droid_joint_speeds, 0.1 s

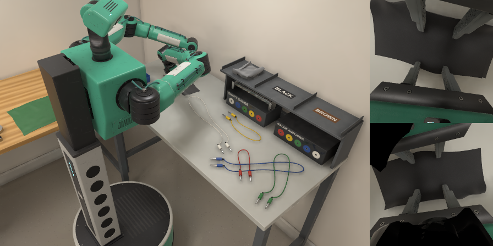R joints 88 -17 -108 65 75 -74 96, 591 225 873, 32 -5 -95, -14 -99 0, 51. L joints 88 32 -107 76 97 -76 -144, 675 215 862, -9 0 -100, 12 99 -1, 50. Torso joints 639. Base. Camera -406 -1060 1891, 49 59 -64, 77 -64 0

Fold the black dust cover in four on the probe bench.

[-0.07, -0.04, -0.04, -0.05, -0.05, 0.03, 0.02, 0.54, -0.01, 0.01, 0.00, 0.03, -0.01, 0.01, 0.02, 0.54, 0.000, 0.000, 0.000, 0.00]
